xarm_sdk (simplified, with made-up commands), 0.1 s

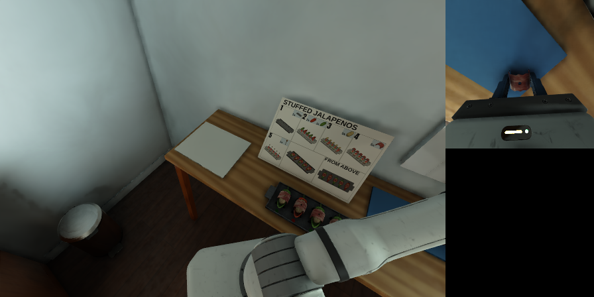R 92 -679 844, 0 0 -100, 4 -100 0, 43. Base. Head -9 48. Camera 1 137 1568, 65 -11 -75, -16 -99 0
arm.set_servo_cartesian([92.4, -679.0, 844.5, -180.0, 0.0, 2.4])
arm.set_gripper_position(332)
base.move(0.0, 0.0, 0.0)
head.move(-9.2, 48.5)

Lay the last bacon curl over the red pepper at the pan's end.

arm.set_servo_cartesian([92.3, -679.0, 851.3, -180.1, 0.0, 2.4])
arm.set_gripper_position(300)
base.move(-0.1, -0.1, 0.0)
